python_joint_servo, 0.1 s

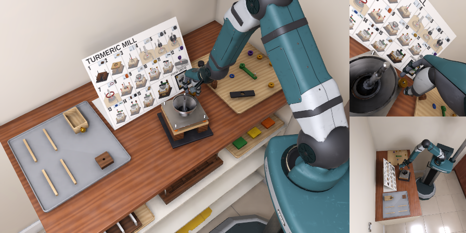R joints 67 44 117 -18 0, 280 -476 110, 0 0 -100, 40 -92 0, 7, tips 0 31 124, 31 62 126, 6 44 69. Torso joints 861. Base. Camera 430 361 1029, -6 -62 -78, -99 11 -1
arm.servo_j([1.166, 0.769, 2.050, -0.321, -0.002])
arm.gripper.move(0.007)
arm.move_thumb(0.000, 0.031, 0.124)
arm.move_index(0.031, 0.062, 0.126)
arm.move_middle(0.006, 0.044, 0.069)
torso.move(0.861)
base.move(0.000, 0.000, 0.000)

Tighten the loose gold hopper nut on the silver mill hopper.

arm.gripper.move(0.000)
arm.move_thumb(0.006, 0.041, 0.123)
arm.move_index(0.026, 0.053, 0.124)
arm.move_middle(0.006, 0.044, 0.068)
